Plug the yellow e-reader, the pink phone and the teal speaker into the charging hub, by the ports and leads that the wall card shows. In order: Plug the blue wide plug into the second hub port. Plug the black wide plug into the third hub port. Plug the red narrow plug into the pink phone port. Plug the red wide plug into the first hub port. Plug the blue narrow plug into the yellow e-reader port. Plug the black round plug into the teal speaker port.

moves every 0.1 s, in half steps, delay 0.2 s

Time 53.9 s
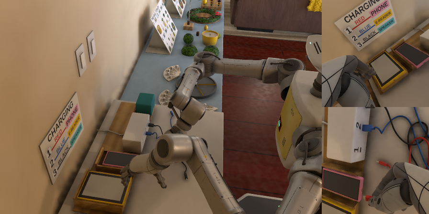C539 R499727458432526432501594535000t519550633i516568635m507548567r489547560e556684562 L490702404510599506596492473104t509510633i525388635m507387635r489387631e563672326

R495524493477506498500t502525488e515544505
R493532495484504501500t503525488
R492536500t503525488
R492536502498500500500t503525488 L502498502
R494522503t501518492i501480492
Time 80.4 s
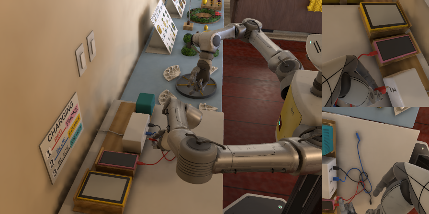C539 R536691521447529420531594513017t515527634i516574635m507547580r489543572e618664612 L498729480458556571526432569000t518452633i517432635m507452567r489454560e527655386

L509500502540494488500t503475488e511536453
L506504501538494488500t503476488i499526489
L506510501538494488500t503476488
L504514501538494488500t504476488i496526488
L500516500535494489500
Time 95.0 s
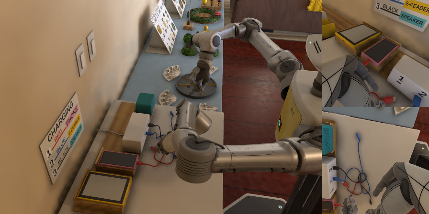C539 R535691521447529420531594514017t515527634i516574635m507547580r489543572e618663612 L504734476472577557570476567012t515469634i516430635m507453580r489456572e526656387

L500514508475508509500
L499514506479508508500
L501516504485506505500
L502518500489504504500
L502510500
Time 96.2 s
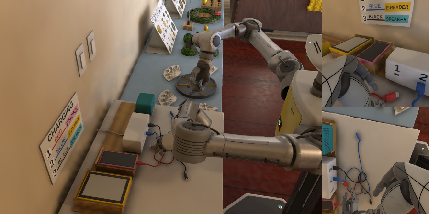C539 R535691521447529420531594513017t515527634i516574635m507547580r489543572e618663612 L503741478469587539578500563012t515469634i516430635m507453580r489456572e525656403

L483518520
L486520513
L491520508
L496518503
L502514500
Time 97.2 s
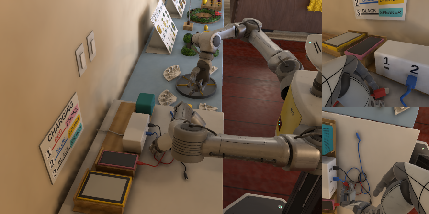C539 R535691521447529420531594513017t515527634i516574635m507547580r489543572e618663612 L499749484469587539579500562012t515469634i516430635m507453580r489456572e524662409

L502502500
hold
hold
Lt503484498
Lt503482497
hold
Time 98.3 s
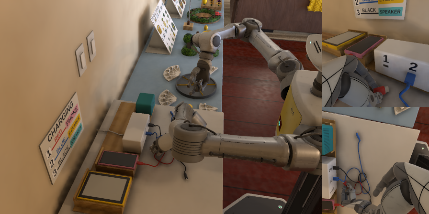C539 R535691521447529420531594513017t515527634i516574635m507547580r489543572e618663612 L500750485469587539579500562000t518453632i517430635m507453580r489456572e524663410

Lt502491498i500501500
Lt501491498i500502500
hold
Li500504499
Lt499500500i501506499
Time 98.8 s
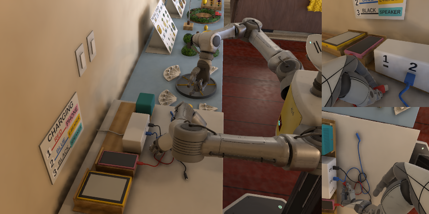C539 R536691521447529420531594513017t515527634i516574635m507547580r489543572e618663612 L500750485469587539579500562000t519449633i516428636m507453580r489456572e524663410

Lt500490495i502517495m500500497r500500497
Lt502479490i504526491
Lt503473486i504527490m500500496r500500497
Lt503473486m500500497r500500497
Lt503474487m500500497r500500497
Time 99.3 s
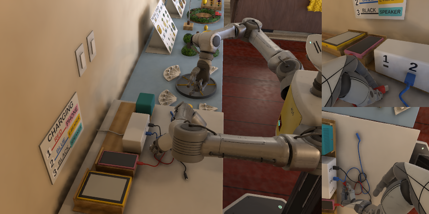C539 R535691521447529420531594513017t515527634i516574635m507547580r489543572e618663612 L499750485469587539579500562000t518450634i517430635m507453578r489456569e524663410

R506496497 L502496498t503474487m500500497r500500497
R519492494 L502480498t503474487m500500497r500499497
R535488493 L504462497504498497500t503477489i504522492m500500497r500499497
R555490489 L504456497513494493500t501485494i502514496m500500497r500499497e502472477
R565496487 L501462496520490488500t501489495i502511497m500500497r500499497e501482465
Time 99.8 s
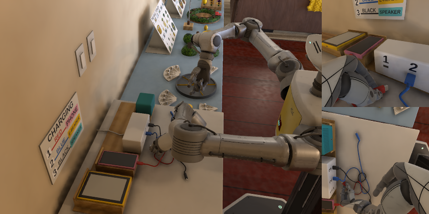C539 R537691521447529420531594513017t515527634i516574635m507547580r489543572e619662612 L499749485469587539579500562000t519450633i516430635m507452573r489456565e524662409

R568500485 L499466494526488485500t501489495m500500497e501494453
R564500483 L498468492529486484500t501487495i502512497m500499497r500499498
R555504487 L500470490531486484500t501487495r500499499
R543506492 L502472491533486481500t501487495
R526504495 L502476491533484479500t501488495i501511497
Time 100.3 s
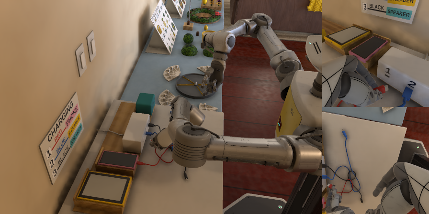C539 R552690518447529420531594513017t515527634i516574635m507547580r489543572e630657613 L500739485474582551572481567000t518450633i517430635m507452569r489454561e525658400

L502478491533484481500t501488495
R502500498 L502482491533486481500t501486494i502514496
L502482491533486481500t502483493i503517495
L502484491533484481500t501486494i502514496
L502486491533484481500t501488495i502512497
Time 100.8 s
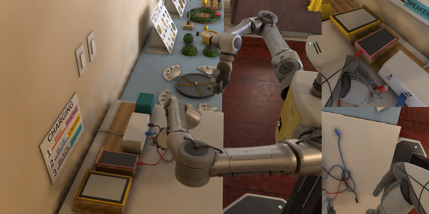C539 R557691517447529420531594513017t515527634i516574635m507547580r489543572e635655613 L500733484478569569557451566000t519450633i516430635m507451568r489454560e526661386

L503490493533486481500t501489496
L502492491533486481500t501487495i502513497
L502494491533486481500t501484493i502516495
L502496491533484481500t502482492i503519494
L500500492533484483500t502484493i503517495
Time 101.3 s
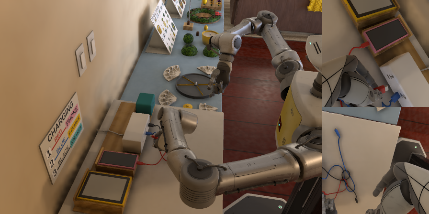C539 R557691517447529420531594513017t515527634i516574635m507547580r489543572e635655613 L501729484477550583538426555000t519450634i516429636m507451568r489454560e529668374

L501504494533486483500t501487494i502514496
L501508494531486482500t501488495i502513496
L499512496531486482500t501485493i502516495e517540470
L500516498529486484500t501486494i502514496e515536475
L498518498528488486500t501487495i502513497e515538481
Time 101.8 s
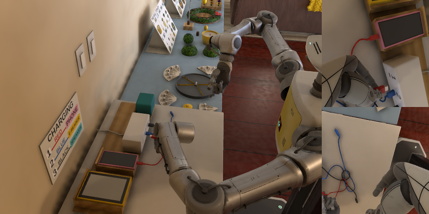C539 R557691517447529420531594513017t515527634i516574635m507547580r489543572e635655613 L500729483472530591517408536000t519450633i516430635m507451568r489454560e532677365

L498524498520490490500t502484493i503515495e512542489
L493530497515494493500t502482492i503518494
L490536500t502484493i503517495
L488538502504498497500t501489495i501511497
L494524503t501489495
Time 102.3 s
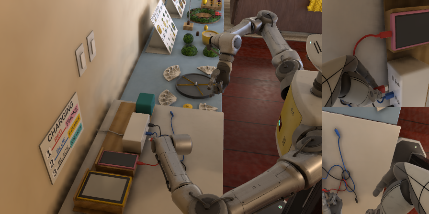C539 R557691517447529420531594513017t515527634i516574635m507547580r489543572e635654613 L499734483465515593504402517000t519449633i517430635m507451568r489454560e536687361

L500508498500500500500t501489496
L502498498t501489496
Lt501488495
hold
L496498499498500502500
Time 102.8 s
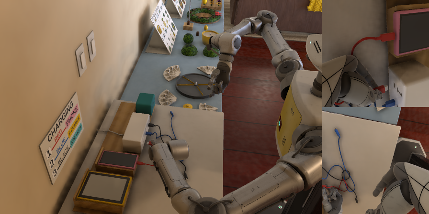C539 R557691517447529420531594513017t515527634i516574635m507547580r489543572e635654613 L497739484465514593503401516000t519450633i516429635m507451568r489454560e536691361

L492498500497500507500t501489496i502512497
L490498502495500507500
L490498502495500507500
L490498502t501488495
L490500500
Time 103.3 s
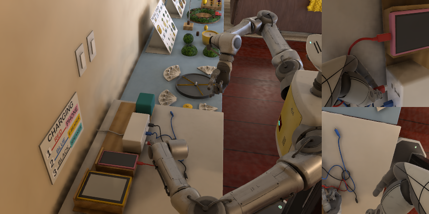C539 R557691517447529420531594513017t515527634i516574635m507547580r489543572e635654613 L495739484465514593506402517000t519450633i516429635m507451568r489454560e536690362

L492498500
L494498499t501489495
L494498499
L494498499
Lt501487495i502513497
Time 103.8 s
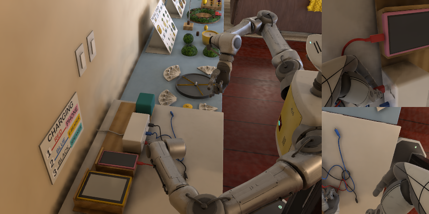C539 R557691517447529420531594513017t515527634i516574635m507547580r489543572e635654613 L492739485465515592508402519000t519449633i516429635m507451568r489454560e535690364

Lt502484493i503516495
L498498498t502482492i503519494
Lt502479490i503522493
L496498501t503473486i505527490
L494498501500498500500t504468482i506533486
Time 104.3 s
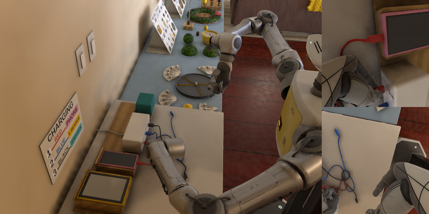C539 R557691517447529420531594513017t515527634i516574635m507547580r489543572e635654613 L492739485465515592508402519000t519449633i516429635m507451568r489454560e535690364

L492498502500496500500t504468481
L488496502500496502500t504468482i505534485
L486496503t504468481
L484498501t504469482
L482498503t504468482
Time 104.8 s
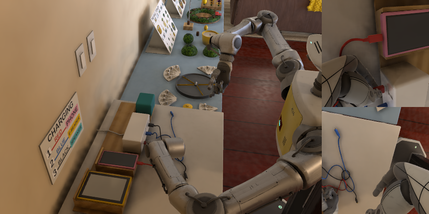C539 R557691517447529420531594513017t515527634i516574635m507547580r489543572e635654613 L491739485463515592507402519000t519448633i516430635m507451568r489454560e535690365

Lt504468482
Lt504470483i507535485
Lt504470483
Lt504470483
L490498500t504470483
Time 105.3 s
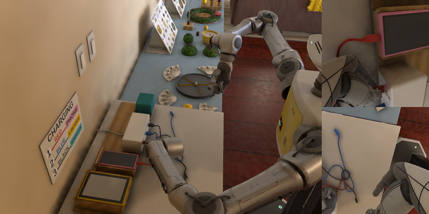C539 R558691517447529420531594514017t515527634i516574635m507547580r489543572e635654613 L490739485463515592507402519000t519448633i516430635m507451568r489454560e534690365

L494498499t504470483
L500498498t504470483
L502498498t504470483
L506498497t504470483
Lt504469483
Lt503472485i506532486
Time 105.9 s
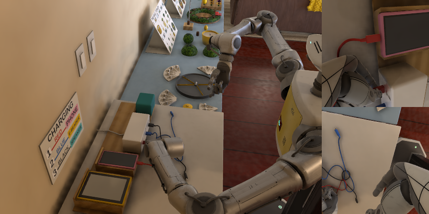C539 R557691517447529420531594513017t515527634i516574635m507547580r489543572e635654613 L490739485463515592507402519000t519448633i516430635m507451568r489454560e534690365

Lt502475487i505528488
Lt502483492i504521493m500499499r500499499
Lt501489495i502514496m500500499
Lt500496499i501505499m500501500r499500500
Lt500499500i499500500m500501501r500501501
Lt500500499i500499500m500500501
Lt500500499
Lt500501499i500500499
Lt499503500i500498500
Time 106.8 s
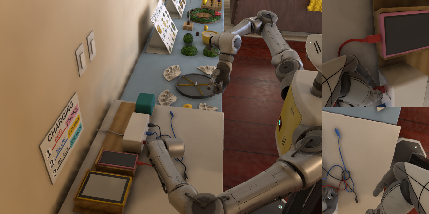C539 R557691517447529420531594513017t515527634i516574635m507547580r489543572e635654613 L491739485463515592508402519000t518450634i516427636m507452568r489454560e535690365

Lt498510501i500494500m500501503r500501503
Lt497517501i500491500m500502507r500501506
Lt497517501i500494500m500502508r500501506
Li500499500m500500507r500501506
Lt499506500i500502500m500499505r500501505
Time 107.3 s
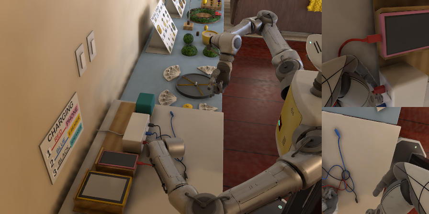C539 R557691517447529420531594513017t515527634i516574635m507547580r489543572e635654613 L491739485463515592508402519007t517460634i516422635m507453571r489455563e535690365

Li500503500m500499504r500501504
Li500503500
L504498497i500503500
L508496488i500503500
L514494477i500503500
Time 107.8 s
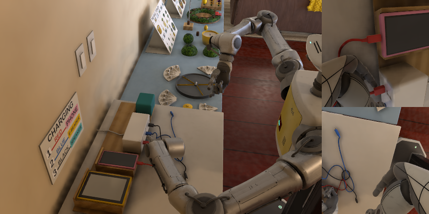C539 R557691517447529420531594513017t515527634i516574635m507547580r489543572e635654613 L491739485463515592508402519018t515472634i516422635m507453580r489456571e535690365

L521490463i500503500e512486469
L530486453
L536478444
L543474437i500501500
L547466438
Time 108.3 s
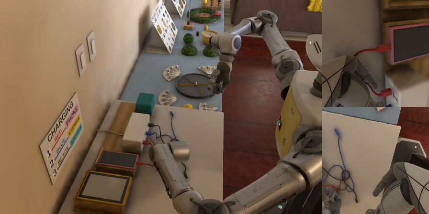C539 R557691517447529420531594513017t515527634i516574635m507547580r489543572e635654613 L495737477463515592508402519017t515472634i516426636m507453580r489456571e537688358

L548462444
L546460452
L539462462
L524474479
L511490492
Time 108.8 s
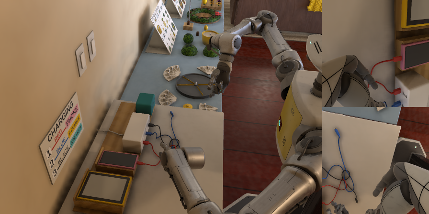C539 R557691517447529420531594513017t515527634i516574635m507547580r489543572e635654613 L506728463462515592508402519017t515472634i516426636m507453580r489456571e546681343

hold
hold
R504498497507504497500t500502500i500498500
R504498497513506493500t500501500i500499500
R500500500518510490500t501508498i501492498m500500499r500500499
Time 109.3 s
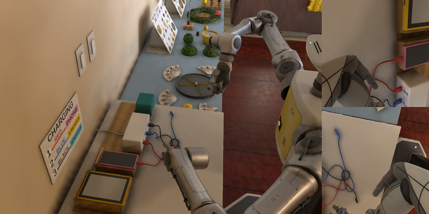C539 R557691517447529420531594514017t515528634i516574635m507547580r489543572e635654613 L508726461463515592508402519017t515472634i516426636m507453580r489456571e548678340

R494504503522512488500t500501500i500498500m499500500
R489508506526514485500t500502500i500498500
R481514508529516484500t500510498i501491498m500500498r500500498
R474520511533516483500t500499500i499500500m500500501r500500501
R470526512535518481500t500502500i500498500m500500501r500500501
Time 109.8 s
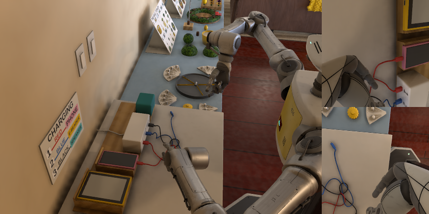C539 R555694519444548433543587526011t515532634i517570635m506547580r489543571e623655612 L508726461463515592508402519017t515472634i516426636m507453580r489456571e548678340

R464532515535518481500t499495502i499505502
R461536518533518481500
R457538521533518481500
R455540521535518483500t500499500
R453544521535518483500
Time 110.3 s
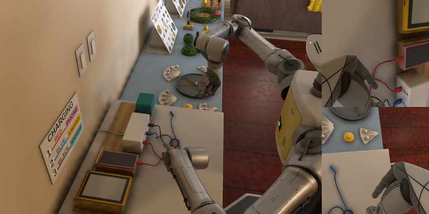C539 R546703524446573458561568541010t515532635i517569636m506547580r489543571e600656605 L508726461463515592508402519017t515472634i516426636m507453580r489456571e548678340

R453546519533518483500e425506449
R453548521533518481500e428494443
R455550521535518481500e431480440
R456552523535518483500e434472435
R458550523533518483500e438472433
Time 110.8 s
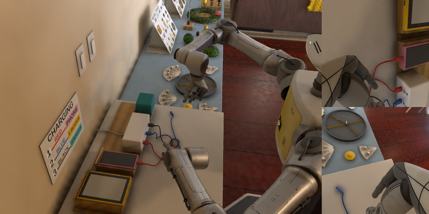C539 R534715530456589489577544547011t515532634i516569636m506547580r489543571e581657593 L508727461463515592508402519017t515472634i516426636m507453580r489456571e548678340

R461550520531518484500e439480428
R465550517531516484500e438488420
R472548512529514484500e442494420
R479542508528514486500e448500422
R486536503524512489500e458504431
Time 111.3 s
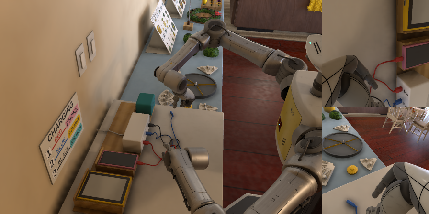C539 R524729537471593521588517544011t515531634i516569636m506547580r489543571e566651576 L508726461463515592508402519017t515472634i516426636m507453580r489456571e548678340

R490534502518510490500e463508436
R494532503513508493500e472508448
R499530504509504496500e481514465
R500518502
R502506502
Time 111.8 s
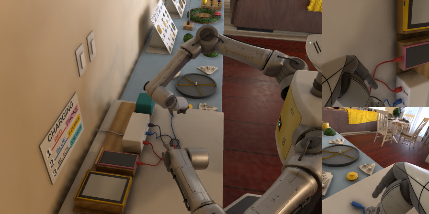C539 R521739538483590539593501536011t515531634i516569636m506547580r489543571e555652560 L508726461463515592508402519017t515472634i516426636m507453580r489456571e548678340

hold
hold
hold
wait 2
R503498504
hold
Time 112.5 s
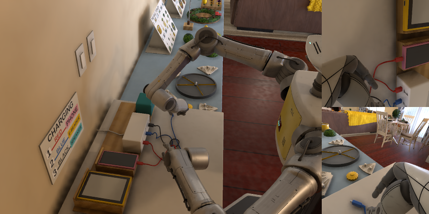C539 R521740538483590540593501537011t515531634i516569636m506547580r489543571e554653558 L508726461463515592508402519017t515472634i516426636m507453580r489456571e548678340

hold
hold
R496506511
R490512524
R490520531500502500500
R491524528
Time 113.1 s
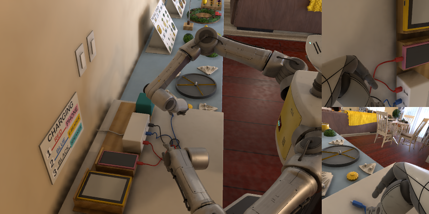C539 R520741539483590540593501537011t515531634i516569636m506547580r489543571e555653558 L508726461463515592508402519017t515472634i516426636m507453580r489456571e548678340

R496526521
R497524515
R501522506
R502518502
hold
